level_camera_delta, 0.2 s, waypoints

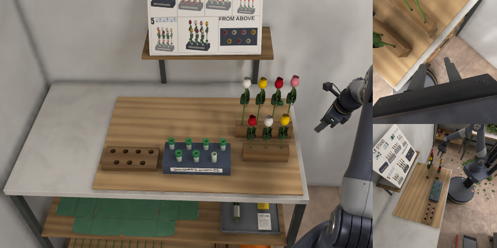R 438 1069 1005, -32 92 23, 59 0 81, 42. Base. Camera 2014, -3 72 69, 100 5 0

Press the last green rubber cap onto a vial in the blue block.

R506505548503505504500 B500500500
